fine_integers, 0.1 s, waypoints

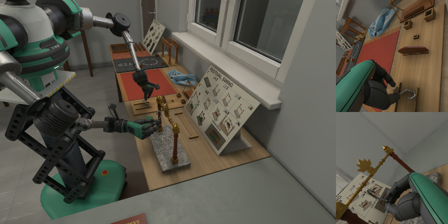R 491 15 130, 81 58 -2, 58 -81 6, 1, tips 15 37 124, 24 53 126, 7 53 125, -10 42 58, -22 41 53. L 367 334 60, -22 6 -97, -32 -95 1, 4, tips 15 -33 125, 16 -61 125, 6 -43 74, -10 -40 66, -21 -39 59. Base. Camera 643 -688 697, -12 81 -58, 99 15 1
49100,1540,12969,-18851,-6692,-18843,139,1472,3664,12382,2384,5306,12569,673,5299,12526,-1033,4217,5794,-2150,4060,5288,36679,33450,6025,-30521,4971,3577,413,1507,-3304,12466,1557,-6087,12533,646,-4346,7425,-960,-3981,6606,-2108,-3941,5930,0,0,0

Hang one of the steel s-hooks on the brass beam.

48998,1626,12938,-18850,-6688,-18840,79,1586,4167,12247,2300,4971,12455,631,4929,12348,-957,4151,5856,-2110,4058,5285,36606,33538,5336,-30450,4910,3568,416,1494,-3228,12389,1546,-6079,12532,639,-4355,7380,-963,-3995,6550,-2134,-3987,5886,-26,56,1
